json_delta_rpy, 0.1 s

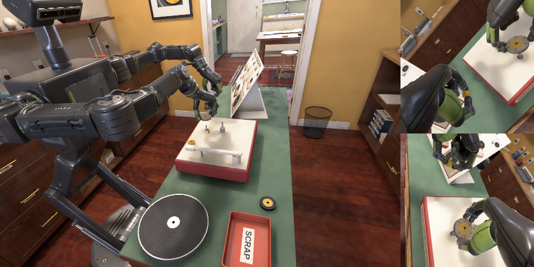R 436 212 978, 0 -1 -100, 64 77 -1, 41, tips 15 20 124, 23 77 125, 6 76 125, -10 42 56, -22 42 51. L 422 376 991, 0 -1 -100, -97 26 0, 4, tips 17 -33 106, 18 -60 108, 6 -44 65, -10 -42 58, -22 -41 52. Base. Camera 691 -486 1377, -32 77 -55, 94 32 -9

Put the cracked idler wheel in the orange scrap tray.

{"right": {"position": {"x": 1.1, "y": -2.5, "z": 10.1}, "grip": 0.27}, "left": {"grip": 0.00}}
